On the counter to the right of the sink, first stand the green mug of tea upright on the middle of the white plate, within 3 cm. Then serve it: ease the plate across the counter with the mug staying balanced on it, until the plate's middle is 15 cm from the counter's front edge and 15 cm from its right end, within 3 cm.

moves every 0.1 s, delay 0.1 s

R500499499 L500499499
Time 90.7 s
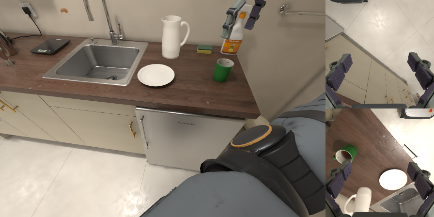C550 R557541358500600500420500440106e600519299 L381580249500600500420500440106e409499176

R500497499 L500497499
R500491499e500492500 L500492499e500492501
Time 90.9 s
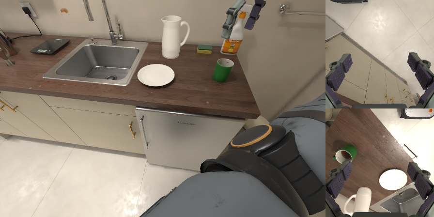C550 R557541358500600500420500440106e600519299 L381580249500600500420500440106e409499176

R501483498e500485501 L500484498e499484500
R501475498e500476500 L500475498e500476500
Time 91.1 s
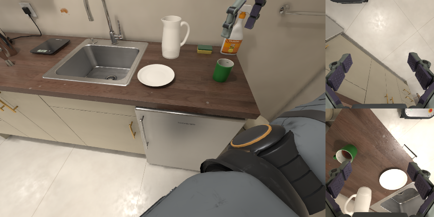C550 R557540358500600500420500440106e600519299 L381579249500600500420500440106e409499176

R501468498e497466497 L501468498e503471501
R500467499e496464496 L501467499e504470502
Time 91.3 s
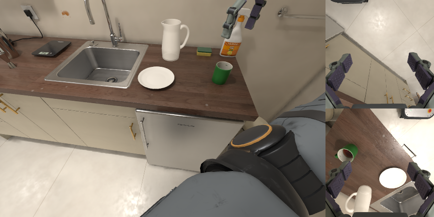C550 R557540358500600500420500440106e600520299 L381579249500600500420500440106e409500175

R500469499e497467498 L500469499e502471501
R500472499e500473500 L500473499e500473501
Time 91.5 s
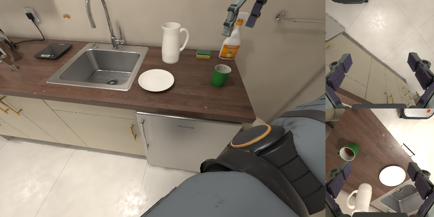C550 R557539358500600500420500440106e599518298 L381578249500600500420500440106e409499176

R500473499e500473500 L500473499e499473501
R500472498e500472500 L500472499e500473501
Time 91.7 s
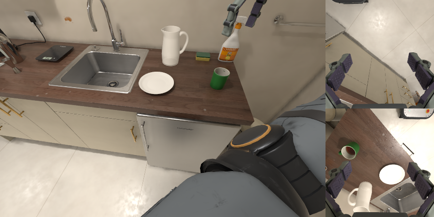C550 R557539358500600500420500440106e599518298 L381578249500600500420500440106e410499176

R500472498e500472500 L500472499e500473501
R501473498e500474500 L500473498e500473501
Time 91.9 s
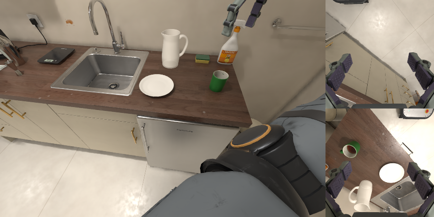C550 R557539358500600500420500440106e599518298 L381578249500600500420500440106e410499176

R501474498e500474501 L501474498e500474501
R500477499e501479502 L501478499e498476501
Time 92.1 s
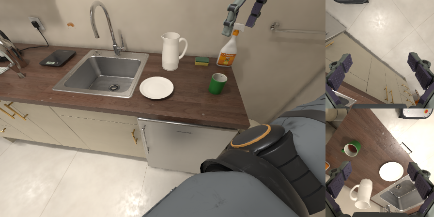C550 R557539358500600500420500440106e599518298 L381578249500600500420500440106e410499176

R500483499e503487505 L501484499e496480501
Re503495504 L500492499e496489501
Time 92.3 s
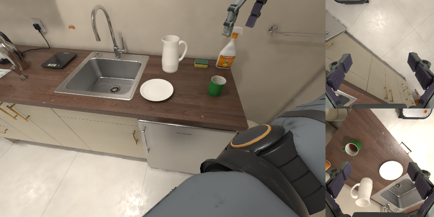C550 R557539358500600500420500440106e599518298 L381578249500600500420500440106e410499176

Le498496501
hold
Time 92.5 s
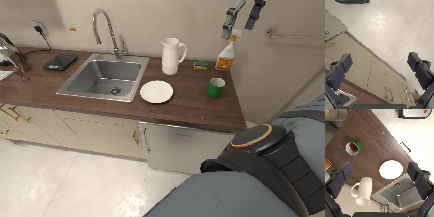C550 R557541358500600500420500440106e600520299 L381580249500600500420500440106e408499176

hold
hold
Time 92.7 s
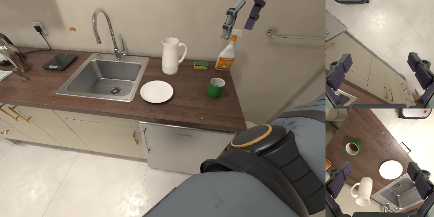C550 R557541358500600500420500440106e600519299 L381580249500600500420500440106e409499176

hold
R501500499
R503503505501504501500
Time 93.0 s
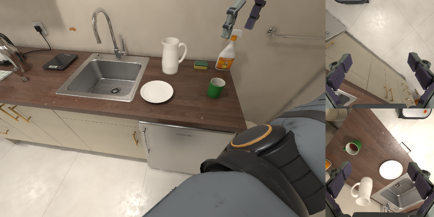C550 R557541358500600500420500440106e600519299 L381580249500600500420500440106e409499176

R508508516502511502500
R514517531504520504500
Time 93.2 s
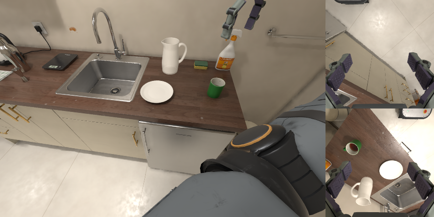C550 R557541359500600500420500440106e600520299 L381580249500600500420500440106e409499176

R521528545505529505500
R526542555505537506500
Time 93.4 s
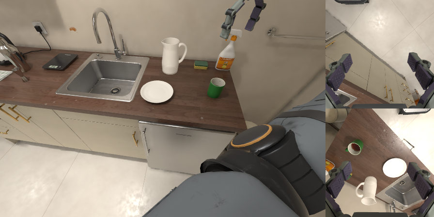C550 R559543363498600502414499448106e600523302 L381580249500600500420500440106e409499176

R530555561503544505500
R531569561501549505500
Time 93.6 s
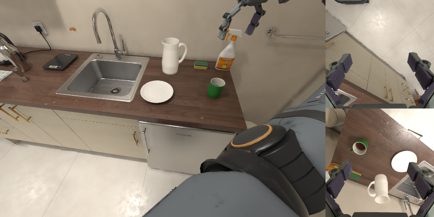C550 R563549372495600505406497466106e601530306 L381580249500600500420500440106e409499176

R529581556499551503500e486562530
R525589546497551501500e480568528
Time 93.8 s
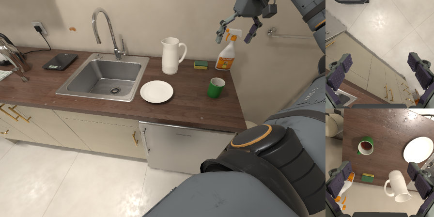C550 R568560382493600507400493493106e599539311 L381579249500600500420500440106e408499175

R519591536495547498500e478564523
R513585524494541496500
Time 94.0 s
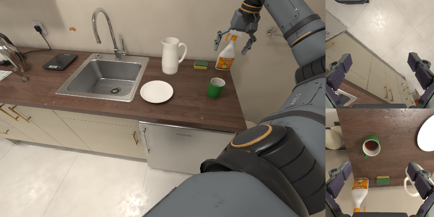C550 R572575391493600507403491523106e597551316 L381579249500600500420500440106e408499175

R507573514494533495500
R504555506496524495500
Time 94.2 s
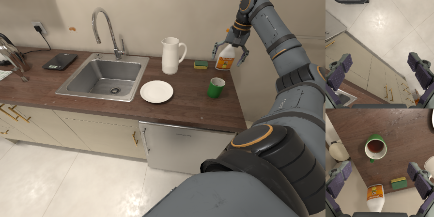C550 R575590396495600504412494547106e593561319 L381579249500600500420500440106e408499175

R501534502498515497500
R501515499
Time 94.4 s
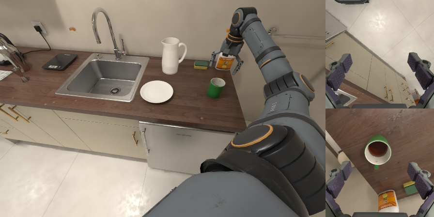C550 R576601398498600500421498561106e589567320 L381580248500600500420500440106e408499175

R500504498500502499500
hold
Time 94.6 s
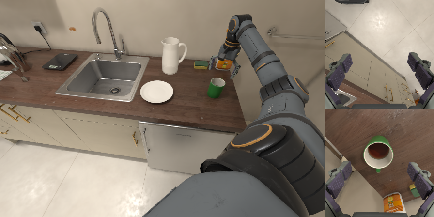C550 R576605399499600500425500566106e589569321 L381580248500600500420500440106e409499175

hold
hold
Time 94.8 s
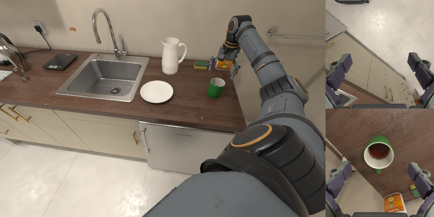C550 R576606399500600500425500566106e589569321 L381579249500600500420500440106e409499175

R500500499
R500502498
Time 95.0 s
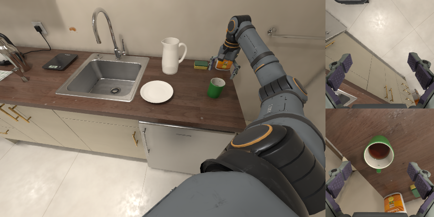C550 R576606399500600500425500566106e588569321 L381580249500600500420500440106e409499175

R501507499
R501511499
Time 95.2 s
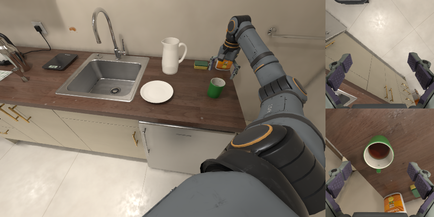C550 R576606399500600500425500566106e588569321 L381580249500600500420500440106e409499175

R502517499
R502521499
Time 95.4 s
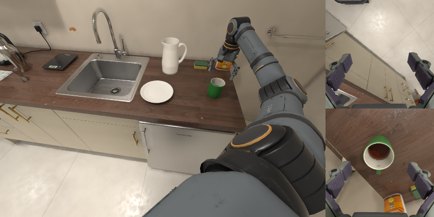C550 R576608399500600500424500566106e588570321 L381580249500600500420500440106e409499175

R503523499
R503524500
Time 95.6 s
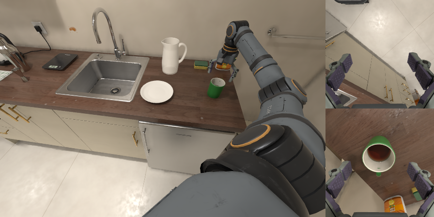C550 R577611399500600500424500566106e589571320 L381580249500600500420500440106e409499175

R503525500
R502526500
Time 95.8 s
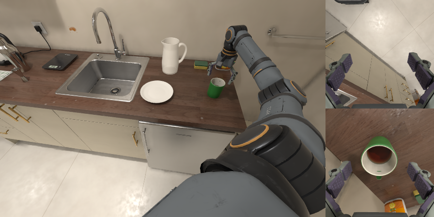C550 R577615399500600500424500566106e589572320 L381580249500600500420500440106e409499175

R501524501501501500500
R501523500
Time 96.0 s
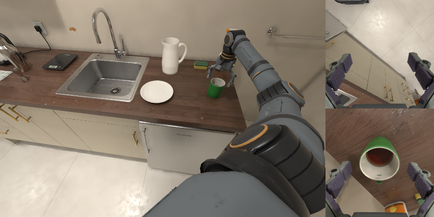C550 R578620400500600500424500565106e588573320 L381579249500600500420500440106e409499175

R501519500
R501516499
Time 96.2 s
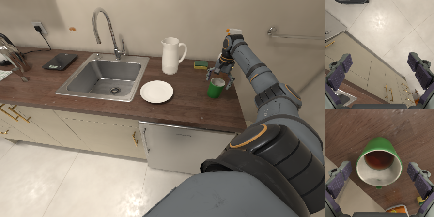C550 R578624400500600500425500566106e588575319 L381579249500600500420500440106e409499175

R501511500
R501507499
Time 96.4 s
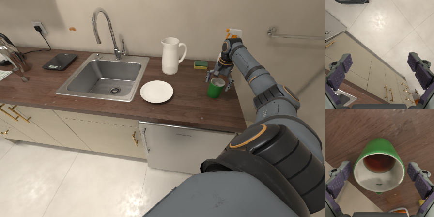C550 R578628400500600500425500566106e587576319 L381579249500600500420500440106e409499175

hold
R500500499
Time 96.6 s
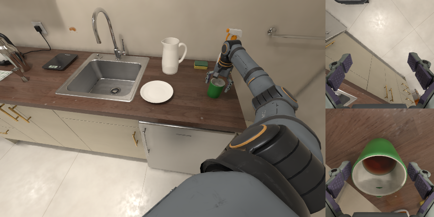C550 R578629400500600500425500566106e587577319 L381579249500600500420500440106e409499175

hold
R500498499500500500460
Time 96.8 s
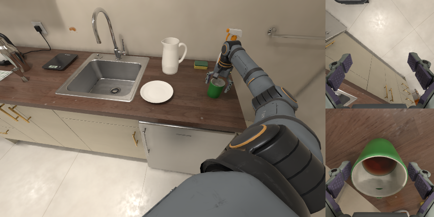C550 R578630400500600500425500566106e587577319 L381580249500600500420500440106e409499175

R500498498500500500460
R500499498500500500460
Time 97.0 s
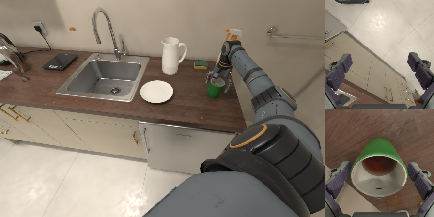C550 R578630401500600500425500566106e586577319 L381580249500600500420500440106e409499175

R500499498500500500460
R500499498500500500467
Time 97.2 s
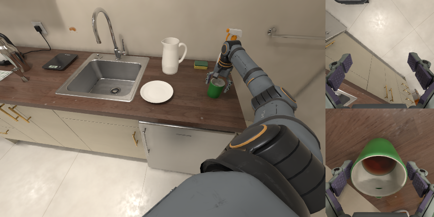C550 R578630400500600500425500566096e586577319 L381580249500600500420500440106e409499175

hold
hold
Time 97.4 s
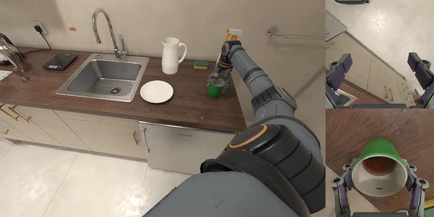C550 R578630401500600500425500566076e586578319 L381579249500600500420500440106e409499175

hold
hold
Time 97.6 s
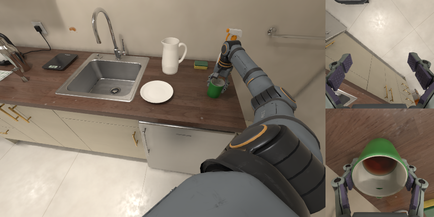C550 R578630400500600500425500566076e586578319 L381579249500600500420500440106e409499175

hold
hold
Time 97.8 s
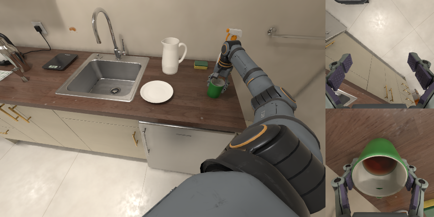C550 R578630400500600500425500566076e586578319 L381580249500600500420500440106e409499175

hold
hold
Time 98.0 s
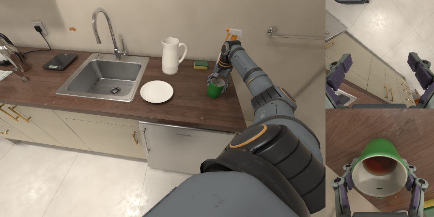C550 R578630400500600500425500566076e586578319 L381580249500600500420500440106e409499175

hold
R500498497
hold
R500497497
